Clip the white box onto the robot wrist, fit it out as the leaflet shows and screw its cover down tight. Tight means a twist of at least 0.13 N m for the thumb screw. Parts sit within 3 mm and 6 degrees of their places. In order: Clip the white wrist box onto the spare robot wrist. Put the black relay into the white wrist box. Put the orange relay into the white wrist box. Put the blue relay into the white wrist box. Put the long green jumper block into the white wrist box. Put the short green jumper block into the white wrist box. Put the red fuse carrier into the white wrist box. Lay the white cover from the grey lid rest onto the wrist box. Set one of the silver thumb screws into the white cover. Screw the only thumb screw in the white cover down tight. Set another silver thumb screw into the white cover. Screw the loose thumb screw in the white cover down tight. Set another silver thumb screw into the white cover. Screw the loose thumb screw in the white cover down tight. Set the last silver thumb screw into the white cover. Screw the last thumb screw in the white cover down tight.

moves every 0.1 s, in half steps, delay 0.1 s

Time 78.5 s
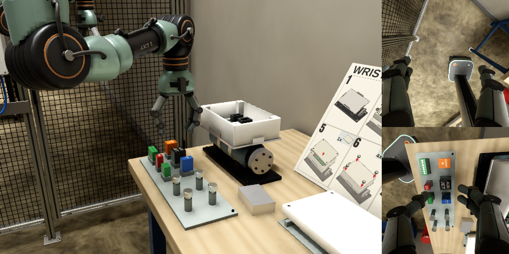C520 R490570438501600499591500540051t500463646i512531647m488531647e443515373 L404534561500600500579500438126t500575645i512426647m488426647e359502500

R497534500t500514497i500488497m500488497
R500520500t500503500i500498500m500498500
R500508500t500513498i500494499m500494499
Rt500498501i500506501m500506501
hold
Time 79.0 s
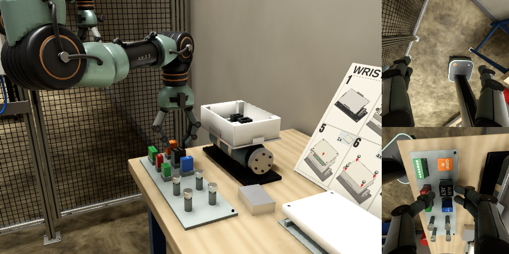C520 R490576438501600499592499540032t500474644i512524646m488524646e442516374 L404534561500600500579500438126t500575645i512426647m488426647e359502500

Ri500506501m500506501
hold
R499502499
R501506499
R504510499
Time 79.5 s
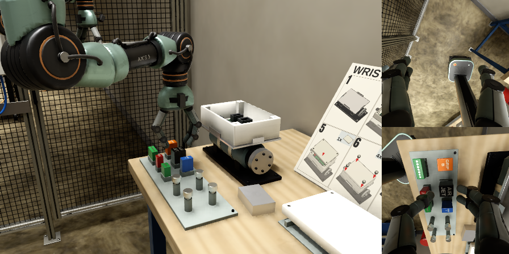C520 R490576439501600499592499540043t500469645i512530647m488530647e442516374 L404534561500600500579500438126t500575645i512426647m488426647e359502500

R504512499500502500500
R503516500
R501516499
R500516497
R497516497
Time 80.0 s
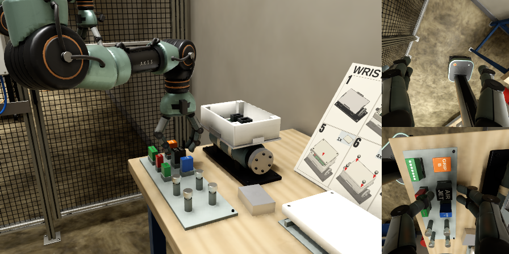C520 R491581439501600499592500540043t500469645i512530647m488530647e443516375 L404534561500600500579500438126t500575645i512426647m488426647e359502500

R497512500
R499508499
hold
R499500499
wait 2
Rt500504500i500496500m500496500
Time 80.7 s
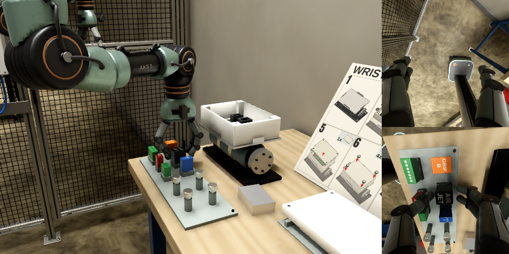C520 R491583439501600499592499540043t500469645i512530647m488530647e442516375 L404534561500600500579500438126t500575645i512426647m488426647e359502500

Rt500512500i500488500m500488500
Ri500488500m500488500
Rt500511500i500489500m500488500
Rt500508497i500496498m500495498
Rt500521490i500486494m500486494
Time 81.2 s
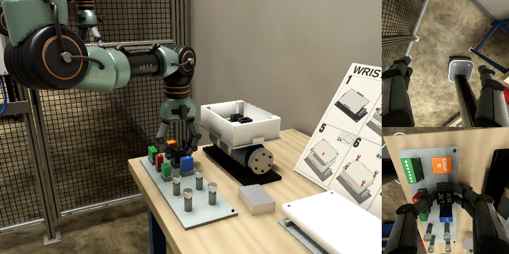C520 R491583439501600499592499540028t500477647i512522648m488522648e442516375 L404534561500600500579500438126t500575645i512426647m488426647e359502500

Rt500532482i500477489m500477489
Ri500476489m500475489
Rt500532483i500473488m500472488
hold
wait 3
R499494499
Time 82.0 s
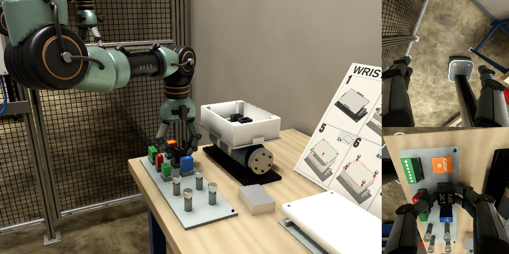C520 R490583439501600499592500540025t500479644i512522646m488522647e442516375 L404534561500600500579500438126t500575645i512426647m488426647e359502500

R500488497
R500478497
R500468497
R500456497
R503446497
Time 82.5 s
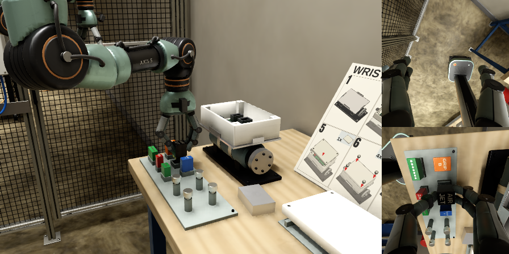C520 R491578438501600500592499539025t500479644i512522646m488522647e443516374 L404534561500600500579500438126t500575645i512426647m488426647e359502500

R509438495
R511436495
R514434495
R516434493
R523442492
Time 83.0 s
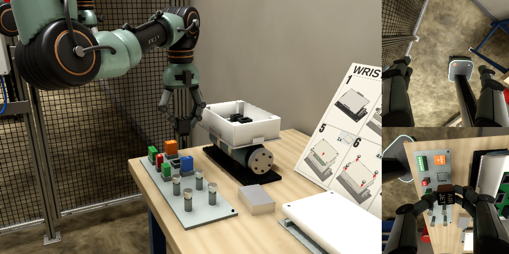C520 R494559437501600500592499540025t500479644i512522646m488522647e451514371 L404534561500600500579500438126t500575645i512426647m488426647e359502500

R531446492
R540454489
R548458490
R553466491
R557474495
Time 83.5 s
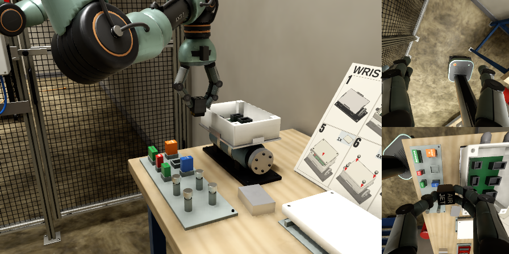C520 R506547435501600499592499539025t500479644i512522646m488522647e467508368 L404534561500600500579500438126t500575645i512426647m488426647e359502500

R561484503
R562492507
R564496506
R564498503
R564498503
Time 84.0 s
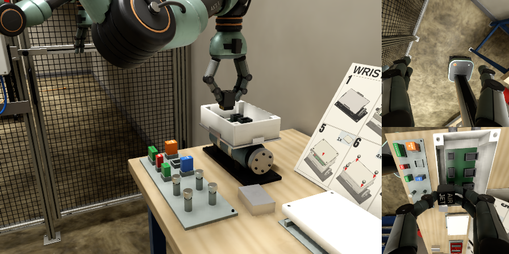C520 R524545437500600499592500539025t500479644i512522646m488522647e479503372 L404534561500600500579500438126t500575645i512426647m488426647e359502500

R562500504
R554508504
R544514505
R528520503
R514522500
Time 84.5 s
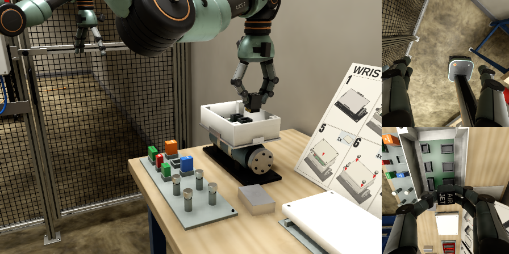C520 R537548438500600499592500540025t500479644i512522646m488522647e485501378 L404534561500600500579500438126t500575645i512426647m488426647e359502500

R504516499t500531484i500472488
R500508500
R497502500
R497500500
hold
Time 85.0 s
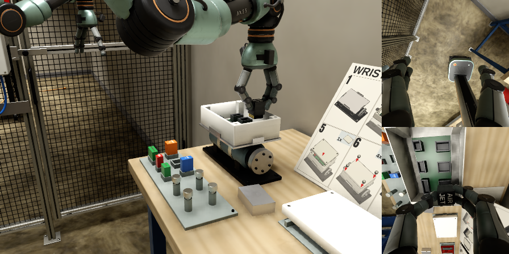C520 R539552439501600499592500540025t500479644i512522646m488522647e484501380 L404534561500600500579500438126t500575645i512426647m488426647e359502500

R499498499
hold
R497498497
R494500497501500499500
R494502497501500496500
R497506497
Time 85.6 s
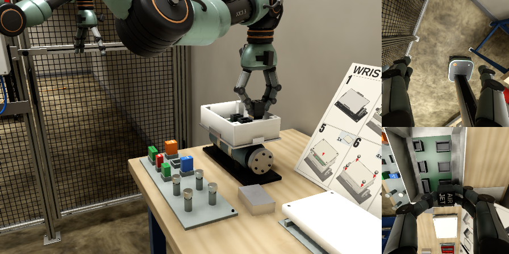C520 R539553438502600500592498539025t500479644i512522646m488522647e484501379 L404534561500600500579500438126t500575645i512426647m488426647e359502500

R499506499503500497500
R496506499
R496504499501502499500
R497504500500502497500
R499504499
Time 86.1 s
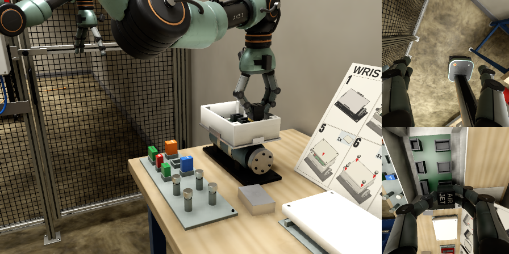C520 R539555438504600501592496539025t500479644i512522646m488522647e482502378 L404534561500600500579500438126t500575645i512426647m488426647e359502500

R497504500
R497504500
R499504499
R499502499
R499504499
